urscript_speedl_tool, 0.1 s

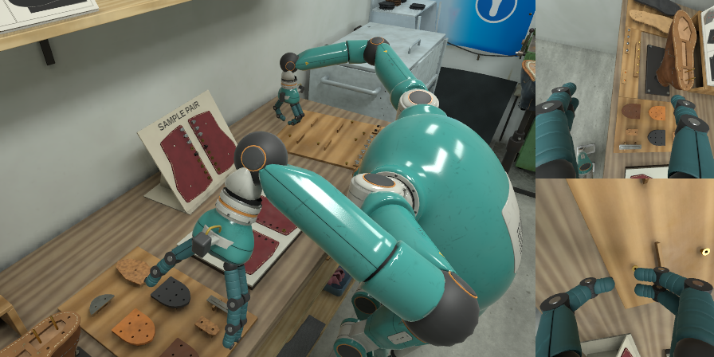R 77 727 1383, -1 100 -1, 75 0 -67, 24, tips 0 -21 129, 12 19 130, -12 20 130. L -108 482 359, -42 82 -39, -84 -19 51, 126, tips 0 75 145, 12 -74 147, -12 -74 147. Base. Camera 1611, 0 58 81, 100 0 0

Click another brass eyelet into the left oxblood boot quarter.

speedl(in_tool([-0.009, 0.012, -0.002, -0.01, 0.00, -1.23]), a=5) # right
rq_move(207) # right
set_thumb([0.000, 0.000, 0.000]) # right
set_index([0.000, 0.000, 0.000]) # right
set_middle([0.000, 0.000, 0.000]) # right
speedl(in_tool([0.000, 0.000, 0.000, 0.00, 0.00, 0.00]), a=5) # left
rq_move(0) # left
set_thumb([0.000, 0.000, 0.000]) # left
set_index([0.000, 0.000, 0.000]) # left
set_middle([0.000, 0.000, 0.000]) # left
set_base([0.000, 0.000, 0.00])
